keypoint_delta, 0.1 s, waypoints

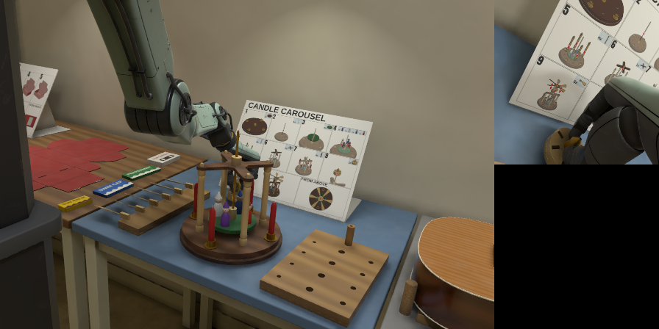R 8 477 1150, 4 100 3, 73 -5 68, 2, tips 20 40 148, 22 70 150, 8 53 82, -13 48 73. Base. Camera 527, 2 34 94, 100 -7 0

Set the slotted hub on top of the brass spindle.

R500491498503500503496500497t501510497i501490497m500500497r500501498 B500500500
